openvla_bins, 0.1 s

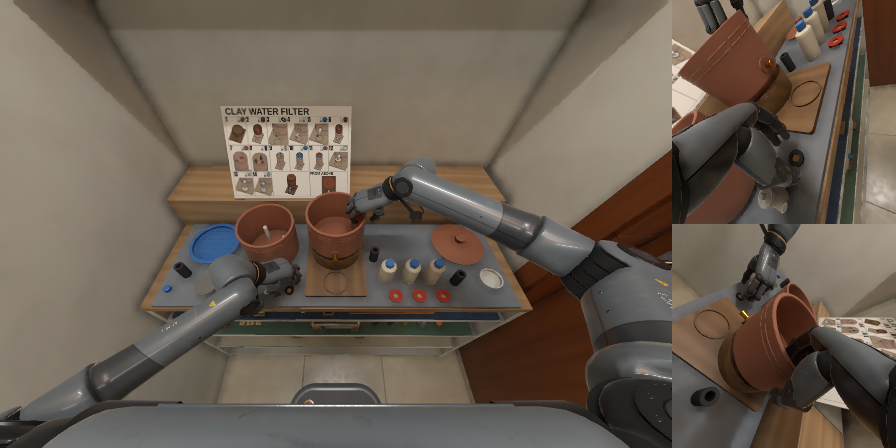R 88 -18 695, 0 43 91, -100 0 0, 36, tips 17 20 123, 26 73 125, 6 74 124, -15 73 121. L -151 190 685, 0 64 76, -71 54 -45, 44, tips 17 -16 124, 26 -76 124, 6 -76 124, -13 -40 66. Base. Head 0 50. Camera 712, 0 -64 -77

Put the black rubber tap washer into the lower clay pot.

128 128 128 128 128 128 97 128 128 128 128 128 128 128 128 128 128 128 128 129 131 132 128 128 128 124 128 128 128 128 128 128 128 128 128 128 128 128 128 128 128 128 128
